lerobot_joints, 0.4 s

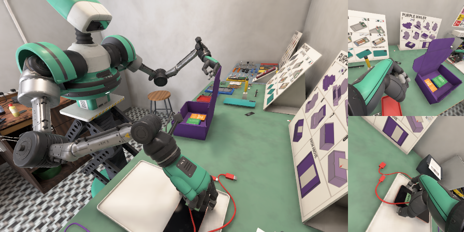R joints 46 40 -24 85 33 -74 25, 634 -335 18, 0 0 -100, 99 -17 0, 42, tips 15 8 124, 15 86 125, 6 43 67, -10 40 59, -21 40 54. L joints 41 34 3 92 75 -87 18, 562 246 157, -12 -70 -71, -98 17 0, 0, tips 21 -44 81, 17 -48 124, 6 -43 75, -10 -40 67, -22 -38 60. Torso joints 230. Base. Camera 696 -570 395, -35 80 -49, 93 36 -8
{"right_j1.pos": 46.3, "right_j2.pos": 39.8, "right_j3.pos": -24.3, "right_j4.pos": 85.3, "right_j5.pos": 32.8, "right_j6.pos": -74.0, "right_j7.pos": 25.3, "right_grip.pos": 43, "right_thumb_x.pos": 15.2, "right_thumb_y.pos": 7.9, "right_thumb_z.pos": 124.4, "right_index_x.pos": 14.9, "right_index_y.pos": 85.7, "right_index_z.pos": 125.4, "right_middle_x.pos": 6.4, "right_middle_y.pos": 43.2, "right_middle_z.pos": 67.3, "right_ring_x.pos": -9.6, "right_ring_y.pos": 39.9, "right_ring_z.pos": 59.5, "right_little_x.pos": -21.0, "right_little_y.pos": 39.9, "right_little_z.pos": 54.0, "left_j1.pos": 41.0, "left_j2.pos": 33.8, "left_j3.pos": 3.2, "left_j4.pos": 92.0, "left_j5.pos": 75.5, "left_j6.pos": -87.3, "left_j7.pos": 17.6, "left_grip.pos": 0, "left_thumb_x.pos": 20.8, "left_thumb_y.pos": -44.0, "left_thumb_z.pos": 80.6, "left_index_x.pos": 17.4, "left_index_y.pos": -47.5, "left_index_z.pos": 124.1, "left_middle_x.pos": 5.8, "left_middle_y.pos": -43.2, "left_middle_z.pos": 74.8, "left_ring_x.pos": -9.9, "left_ring_y.pos": -40.3, "left_ring_z.pos": 66.5, "left_little_x.pos": -22.3, "left_little_y.pos": -38.5, "left_little_z.pos": 60.1, "t1.pos": 229.6, "forward.pos": 0.0, "left.pos": 0.0, "turn_left.pos": 0.0}

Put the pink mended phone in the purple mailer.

{"right_j1.pos": 43.4, "right_j2.pos": 41.7, "right_j3.pos": -23.2, "right_j4.pos": 90.0, "right_j5.pos": 33.1, "right_j6.pos": -75.2, "right_j7.pos": 27.0, "right_grip.pos": 28, "right_thumb_x.pos": 16.1, "right_thumb_y.pos": 22.7, "right_thumb_z.pos": 123.4, "right_index_x.pos": 16.0, "right_index_y.pos": 70.2, "right_index_z.pos": 124.4, "right_middle_x.pos": 6.4, "right_middle_y.pos": 43.2, "right_middle_z.pos": 64.3, "right_ring_x.pos": -9.6, "right_ring_y.pos": 40.0, "right_ring_z.pos": 58.1, "right_little_x.pos": -21.0, "right_little_y.pos": 40.9, "right_little_z.pos": 52.0, "left_j1.pos": 41.0, "left_j2.pos": 33.8, "left_j3.pos": 3.2, "left_j4.pos": 92.0, "left_j5.pos": 75.5, "left_j6.pos": -87.3, "left_j7.pos": 17.6, "left_grip.pos": 0, "left_thumb_x.pos": 21.4, "left_thumb_y.pos": -44.3, "left_thumb_z.pos": 81.0, "left_index_x.pos": 17.5, "left_index_y.pos": -47.2, "left_index_z.pos": 124.3, "left_middle_x.pos": 5.8, "left_middle_y.pos": -43.2, "left_middle_z.pos": 74.7, "left_ring_x.pos": -9.9, "left_ring_y.pos": -40.3, "left_ring_z.pos": 66.4, "left_little_x.pos": -22.0, "left_little_y.pos": -38.2, "left_little_z.pos": 60.3, "t1.pos": 229.6, "forward.pos": 0.0, "left.pos": 0.0, "turn_left.pos": 0.0}
